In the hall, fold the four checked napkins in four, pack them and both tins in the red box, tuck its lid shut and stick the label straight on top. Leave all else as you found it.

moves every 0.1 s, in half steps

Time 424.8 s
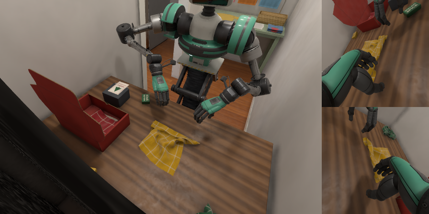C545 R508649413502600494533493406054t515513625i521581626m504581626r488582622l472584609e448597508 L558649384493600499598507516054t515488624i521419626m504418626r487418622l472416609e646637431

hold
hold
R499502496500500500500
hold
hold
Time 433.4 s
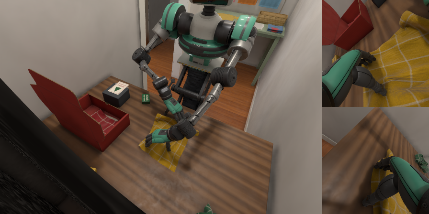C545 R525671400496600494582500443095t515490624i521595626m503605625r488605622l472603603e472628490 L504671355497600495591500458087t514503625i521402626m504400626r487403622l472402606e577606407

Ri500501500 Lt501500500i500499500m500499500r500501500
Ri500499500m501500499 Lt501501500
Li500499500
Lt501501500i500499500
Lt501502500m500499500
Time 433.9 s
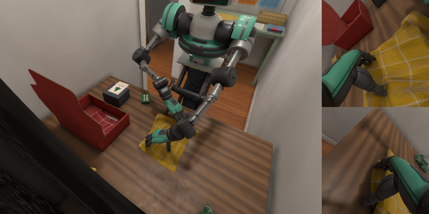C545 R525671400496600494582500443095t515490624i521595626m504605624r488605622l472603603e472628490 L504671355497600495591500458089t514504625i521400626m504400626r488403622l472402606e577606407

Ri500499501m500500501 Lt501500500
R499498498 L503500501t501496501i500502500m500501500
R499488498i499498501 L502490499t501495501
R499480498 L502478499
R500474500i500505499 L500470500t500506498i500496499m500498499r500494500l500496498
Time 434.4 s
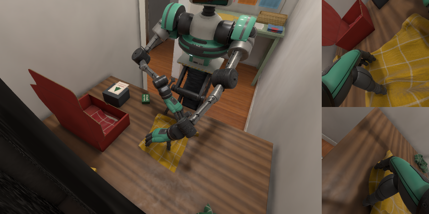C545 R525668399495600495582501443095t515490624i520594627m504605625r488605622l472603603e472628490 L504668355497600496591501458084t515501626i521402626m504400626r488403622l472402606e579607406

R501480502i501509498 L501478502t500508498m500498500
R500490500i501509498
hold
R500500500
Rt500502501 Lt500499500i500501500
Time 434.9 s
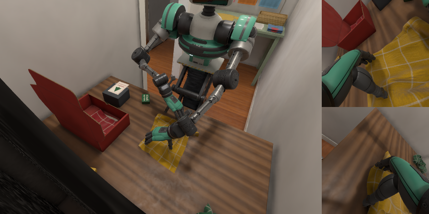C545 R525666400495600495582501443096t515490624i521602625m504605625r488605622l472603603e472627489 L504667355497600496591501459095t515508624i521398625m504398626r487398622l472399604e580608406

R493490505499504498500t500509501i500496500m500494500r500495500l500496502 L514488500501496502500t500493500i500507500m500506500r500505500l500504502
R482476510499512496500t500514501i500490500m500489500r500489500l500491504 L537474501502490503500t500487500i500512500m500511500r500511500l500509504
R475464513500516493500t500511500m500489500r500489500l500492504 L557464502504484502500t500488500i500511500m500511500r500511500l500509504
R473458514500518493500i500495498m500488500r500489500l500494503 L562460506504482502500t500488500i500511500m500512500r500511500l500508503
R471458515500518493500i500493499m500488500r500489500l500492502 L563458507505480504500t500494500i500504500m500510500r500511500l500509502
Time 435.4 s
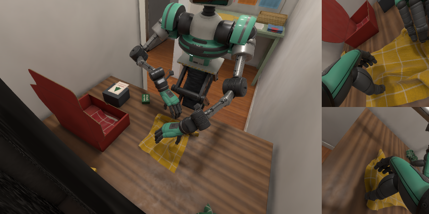C545 R520659402499600495575497434071t515504625i521591625m504589625r488590622l472593608e468626494 L515659356495600497595503469062t515492624i521415626m504414626r488412622l472410609e595619406

R469458514500520493500t500502498i500490500m500490500r500490500l500490502 L562460506507480503500t500494500i500504500m500505500r500504500
R469458514500520493500t500508500i500495500m500495500r500496500 L563460503507482503500t500497500i500501500m500500499r500504500l500504500
R471460515501518494500t500505500i500496500m500498500r500497500 L563458503507482503500t501488499i500507499m500502499
R471466510501516494500t500504500 L563464510504482502500t500499500i500503500m500502500
R470478502501514497500t500501500m500499500 L564478522503484501500t500492499i500505500m500504500
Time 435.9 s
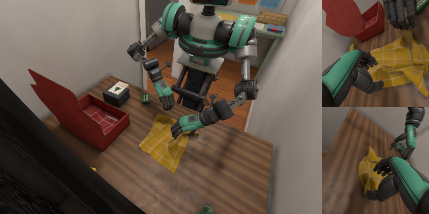C545 R512649405504600494563493422057t515510624i521582625m504582626r488582622l472584609e463623500 L532649358493600500599507486050t515484624i520420625m504418625r488418622l472416609e612626408

R468488495502514499500t500509500i500495500m500497500 L566490532502484499500t500505500i501499500m500501500
R467492491500514500500t500501500i500499500m500499500 L567492534502484499500
R467492491500512500500t499500500i500501500m500501500 L567492534502484499500
R468492493500512500500t500498500 L567492534502486499500i500499500
R474492494500510500500t500499500 L554494529500488500500
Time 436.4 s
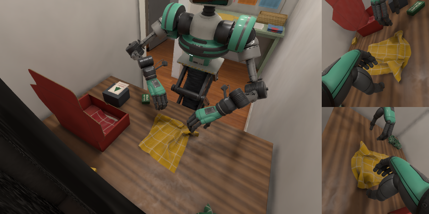C545 R503647403504600494553493415054t515513625i521581625m504581626r488582622l472584609e461622502 L549647367493600499600507501053t515487624i521419625m504419625r488418622l472416609e631632416

R486496497 L527498515
hold
hold
hold
L500498500
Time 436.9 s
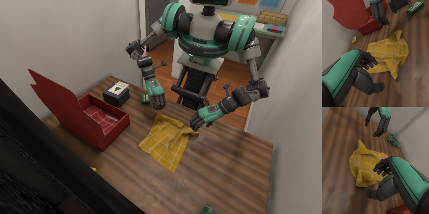C545 R502647403504600494552493415054t515512625i521581625m504582626r488582622l472584609e461622502 L551647368493600499600507502053t515487624i521419625m504419625r488418622l472416609e635632418

hold
R503498501
R503500501 L500498500
hold
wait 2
B497500500
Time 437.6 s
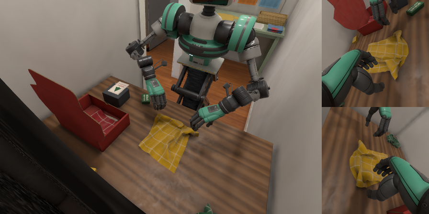C545 R502647403504600494552493415054t515512625i521581625m504582626r488582622l472584609e461622502 L551646368493600499600507502053t515487624i521419625m504419625r488418622l472416609e635632418

B485500500
B469499499
B456499499
B450499499
B451499499
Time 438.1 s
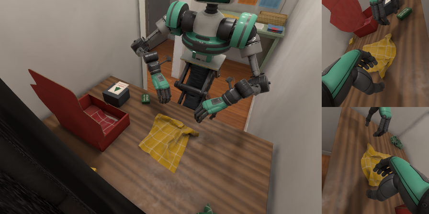C545 R511646418504600494552493415054t515512625i521581625m504582626r488582622l472584609e469622517 L559646383493600499600507502053t515487624i521419625m504419625r488418622l472416609e643632432

B460499499
R495504493 B475499499
hold
hold
hold
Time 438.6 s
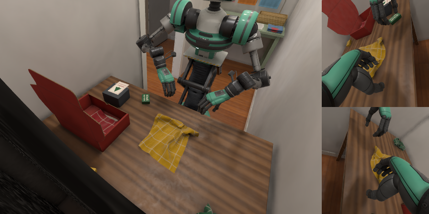C545 R516646428504600494552493415054t515512625i521581625m504582626r488582622l472584609e475622528 L564646393493600499600507502053t515487624i521419625m504419625r488418622l472416609e648632442

hold
hold
hold
hold
hold
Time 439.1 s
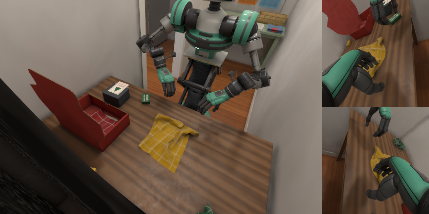C545 R516646428504600494552493415054t515512625i521581625m504582626r488582622l472584609e475622528 L564646393493600499600507502053t515487624i521419625m504419625r488418622l472416609e648632442

R493506483500514500500t500496500i500504500m500504500r500504500l501503500 L489506488502488499500t500504500i500496500m500496500r500496500l500496500
R488512469503528501500 L480512478502474499500
R487514463503534501500l500503500 L474514472501468497500
R486514461503534501500 L474516472501468497500
R486514461501534502500 L474514472500468500500
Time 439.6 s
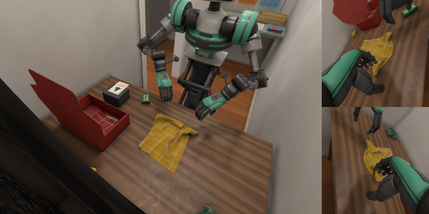C545 R513649421503600496532495405062t515509625i521585625m504585626r488585622l472588609e477623523 L559649387495600499597505522061t515491624i521415625m504415625r488414622l472412609e644633441

R487516463501534502500 L475516474500468500500
R488516462501534502500 L475514474501468497500
R486514461500534500500 L474514472501470497500
R486514461500534500500 L474514472499470498500
R487516463503534501500 L474516472501468497500
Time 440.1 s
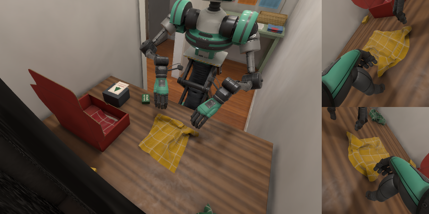C545 R509654411501600497501497400062t515509625i521585625m504585626r488586622l472588610e483625515 L553654380497600499587503549061t515491624i521415625m504415625r488414622l472412609e637634441

R488514462503534501500 L475514474501468497500
R488514462501532502500 L475516474501470497500
R487514463501532502500 L475516471499470498500
R486514466501532502500 L475514474500470500500
R491508477501520502500 L484508484500480500500
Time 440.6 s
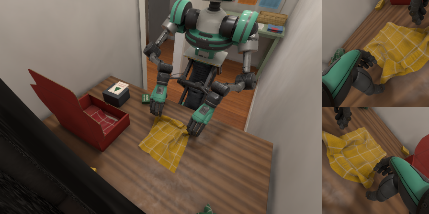C545 R506658401500600499471499404062t515509625i521585625m504585626r488586622l472588610e490625506 L546658373499600500570501572061t515491624i521415625m504415625r488414622l472412609e627634440

hold
hold
hold
hold
hold
hold
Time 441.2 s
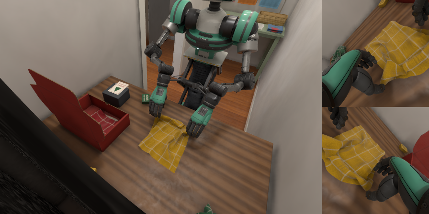C545 R505658400500600499468499405062t515509625i521585625m504585626r488586622l472588610e491625505 L545658372499600500568501574061t515491624i521415625m504415625r488414622l472412609e626634440

R498500501 L500500500
hold
R500500500
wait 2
R500512500 L501514502
R501526502 L501528502
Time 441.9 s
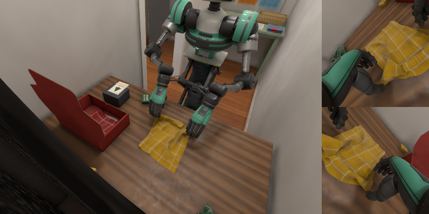C545 R505659400500600499468499405062t515509625i521585625m504585626r488586622l472588610e491625505 L545659372499600500568501574061t515491624i521415625m504415625r488414622l472412609e626634440

R503534501 L501534502
R503532501 L501532502
R501534502 L501534502
R501532502 L501532502
R501524502 L501524502
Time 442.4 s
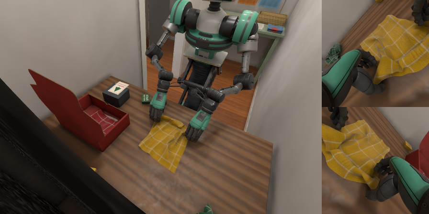C545 R506668400500600500468500405062t515509625i521585625m504585626r488586622l472588610e493628506 L545668372499600500568501574061t515491624i521415625m504415625r488414622l472412609e627637442

R500516500 L500518500
R500514500 L500514500
R501514502 L500512500
hold
R501504502 L500502500
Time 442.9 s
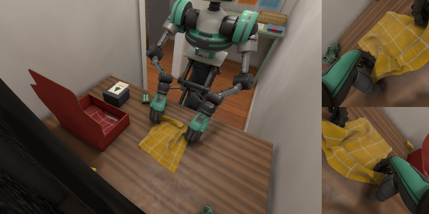C545 R506671400500600499468499405062t515509625i521585625m504586625r488586622l472588610e494628507 L546672372499600500568501574061t515491624i521415625m504415625r488414622l472412609e627637443

hold
hold
Rt500505500i500495500m500495500r500495500l500497500 L500502500t500493500i500506500m500505500r500505500l500505500
L500504500
Ri500495500m500495500r500495500l500497499 Lm500505500r500505500l500504500
Rt500505500i500495500m500495500r500495500l500497499 Lt500495500i500505500m500504500r500505500l500504500
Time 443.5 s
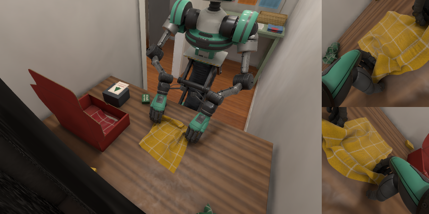C545 R506671400500600499468499405054t514511625i521580625m504581625r488580622l472584609e494628507 L546672373499600500568501574052t515488624i521421625m504421625r488420622l472418609e627637443

Ri500495500m500495500r500495500l500496500 Li500505500m500504500r500505500l500504500
Ri500495500m500495500r500494500l500494500 Lt500495500i500505500m500504500r500506500l500504500
Rt501505500i500495500m500495500r500494500l500494500 Lt500495500i500505500m500504500r500506500l500504500
Ri500495500m500495500r500494500l500495500 Li500504500m500504500r500506500l500504500
Rt500505500i500495500m500495500r500494500l500494500 Lt500495500i500504500m500504500r500506500l500504500
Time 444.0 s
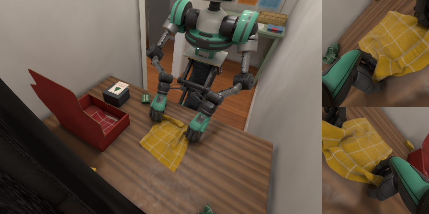C545 R506671400500600499468499405043t515515625i521573625m504573625r488571622l472576609e494628507 L546672372499600500568501574042t515485624i521427625m504427625r488429622l472424609e627637443

Rt500505500i500495500m500495500r500494500l500494500 Lt500495500i500504500m500504500r500506500l500504500
Rt500506500i500495500m500495500r500494500l500495500 Lt500495500i500504500m500504500r500506500l500505500
Rt500506500i500494500m500495500r500494500l500495500 Lt500494500i500504500m500504500r500506500l500505500
Rt500506500i500494500m500495500r500494500l500495500 Lt500494500i500504500m500504500r500506500l500505500
Rt500507500i500494500m500495500r500494500l500495500 Lt500494500i500504500m500504500r500506499l500505500
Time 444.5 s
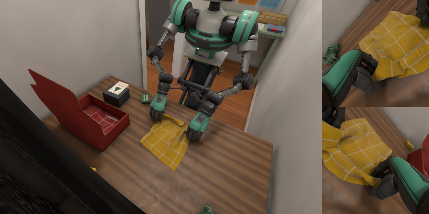C545 R506671400500600499468499405030t515520625i521565626m504565625r488561622l472567609e494628507 L546672373499600500568500574033t515482625i521433625m504434625r488439622l472432609e627637443

Rt500507500i500494500m500495500r500494499l500495500 Lt500493500i500505500m500504500r500506499l500506500
Rt500508500i500494500m500495500r500494499l500495500 Lt500493499i500505500m500504500r500506500l500506500
Rt500508500i500494500m500495500r500494500l500495500 Lt500492499i500505500m500504500l500506500
Rt500509500i500493500m500495500l500495500 Lt500492500i500505500m500504501r500505500l500506500
Rt501509499i500493499m500495500r500495500l501495500 Li500505500m500504500r500506500l500506500
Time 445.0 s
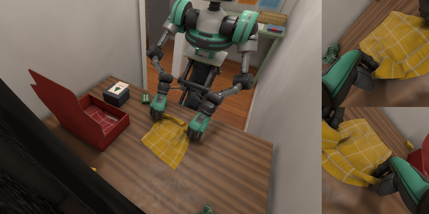C545 R506671400500600499468499405012t514529625i521556626m504557626r488552622l472558609e494628507 L545672372499600500568501574018t515473624i521441625m504440626r488447622l472442609e626637443

Rt501510499i500493499m500495500r500495500l501495500 Lt500495500i500505500m500505500r500505500l500506500
Rt500509499i500493499m500495500r500495500l500495500 Lt500493500i500505500m500505500r500505500l500506500
Rt500508499m500494500l500495500 Lt500493500i500506500m500505500l500506500
Rt500509499i500494498m500494499l500495500 Lt500492500i500506500m500505500
Rt500508499m500495499l500496500 L501506497t500491499i500506499m500505500
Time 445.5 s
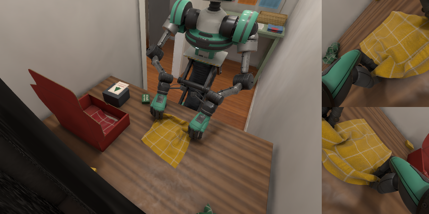C545 R506671400500600499469499405000t515535626i522550625m504550626r488547622l472551609e494628507 L546671373499600500568501574004t515468625i521449626m504448626r487453622l472450610e627637443

R499502498t501507498m500498499 L501502497t500490499i500506498m500505500
R499498498t501512496i499494498m500497498 L501498497t500491499m500505500
R499494498t501515495i499492497m500496498 L499494498t500492499
R497490499 L500490500t501494499i499501500m500502499
R498488501 L500486500t501490497i499504499m500503498
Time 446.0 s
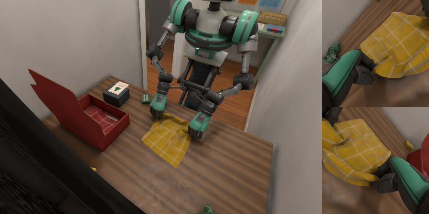C545 R506670400500600499468499405000t515536625i522549625m504549626r488547622l472549609e493628506 L546670372500600500568500574000t514462626i522449626m504451626r487453622l472451610e627637443

R499484503i498493497e491492501 L501482502t502485495i499507497m500505497
R500476507498500501500 L506474505498500501500i499508497
R498466508496502501500 L510466510497500502500
R500462510496500501500 L512462514497500502500
R498460511497500502500 L512462514497500502500
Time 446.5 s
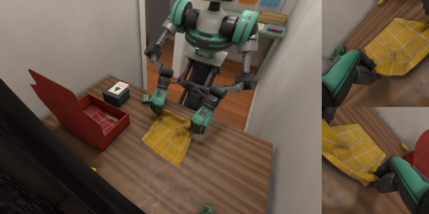C545 R505662402499600497468497405000t514536625i521550625m504549626r488547622l472549609e491627508 L547662374498600498567503574000t514461625i522449626m503452626r487453622l472451610e629637443

R496462512497500502500 L513462513497500502500
R498462511496500501500 L513462513498500504500
R498462511 L512462514498500504500
R498466511498500501500 L510466510
R499480506498500501500 L506480505
